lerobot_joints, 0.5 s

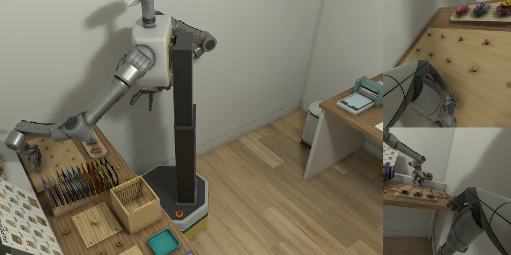R joints -55 37 -25 134 106 -6 -76, 162 -140 58, 32 54 -78, 87 16 47, 104, tips 9 -10 133, 25 112 135, 6 113 135, -11 113 131. L joints 40 45 -45 66 84 -72 -69, 626 381 24, -8 25 -97, -8 96 25, 21, tips 15 -25 122, 17 -77 124, 7 -47 80, -11 -43 71. Torso joints 869. Base. Camera -226 1709 1349, 3 -79 -62, -100 -4 0
{"right_j1.pos": -55.0, "right_j2.pos": 36.5, "right_j3.pos": -25.2, "right_j4.pos": 133.9, "right_j5.pos": 105.6, "right_j6.pos": -5.9, "right_j7.pos": -76.3, "right_grip.pos": 100, "right_thumb_x.pos": 8.8, "right_thumb_y.pos": -10.0, "right_thumb_z.pos": 133.1, "right_index_x.pos": 24.9, "right_index_y.pos": 112.3, "right_index_z.pos": 134.9, "right_middle_x.pos": 6.5, "right_middle_y.pos": 112.7, "right_middle_z.pos": 135.3, "right_ring_x.pos": -11.4, "right_ring_y.pos": 113.2, "right_ring_z.pos": 131.3, "left_j1.pos": 39.7, "left_j2.pos": 44.9, "left_j3.pos": -45.4, "left_j4.pos": 66.2, "left_j5.pos": 83.9, "left_j6.pos": -72.2, "left_j7.pos": -69.3, "left_grip.pos": 20, "left_thumb_x.pos": 15.4, "left_thumb_y.pos": -24.7, "left_thumb_z.pos": 122.2, "left_index_x.pos": 17.0, "left_index_y.pos": -76.9, "left_index_z.pos": 123.6, "left_middle_x.pos": 6.9, "left_middle_y.pos": -47.0, "left_middle_z.pos": 80.3, "left_ring_x.pos": -10.6, "left_ring_y.pos": -43.4, "left_ring_z.pos": 71.4, "t1.pos": 868.6, "forward.pos": 0.0, "left.pos": 0.0, "turn_left.pos": 0.0}

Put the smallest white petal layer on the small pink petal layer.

{"right_j1.pos": -55.0, "right_j2.pos": 36.5, "right_j3.pos": -25.2, "right_j4.pos": 133.9, "right_j5.pos": 105.6, "right_j6.pos": -5.9, "right_j7.pos": -76.3, "right_grip.pos": 100, "right_thumb_x.pos": 8.8, "right_thumb_y.pos": -9.9, "right_thumb_z.pos": 133.1, "right_index_x.pos": 24.9, "right_index_y.pos": 112.2, "right_index_z.pos": 134.9, "right_middle_x.pos": 6.5, "right_middle_y.pos": 112.7, "right_middle_z.pos": 135.4, "right_ring_x.pos": -11.4, "right_ring_y.pos": 113.1, "right_ring_z.pos": 131.4, "left_j1.pos": 39.7, "left_j2.pos": 43.7, "left_j3.pos": -45.8, "left_j4.pos": 63.7, "left_j5.pos": 83.4, "left_j6.pos": -71.4, "left_j7.pos": -70.7, "left_grip.pos": 21, "left_thumb_x.pos": 15.0, "left_thumb_y.pos": -24.7, "left_thumb_z.pos": 122.1, "left_index_x.pos": 16.9, "left_index_y.pos": -77.0, "left_index_z.pos": 123.6, "left_middle_x.pos": 6.9, "left_middle_y.pos": -47.6, "left_middle_z.pos": 80.3, "left_ring_x.pos": -10.6, "left_ring_y.pos": -43.4, "left_ring_z.pos": 70.9, "t1.pos": 868.6, "forward.pos": 0.0, "left.pos": 0.0, "turn_left.pos": 0.0}
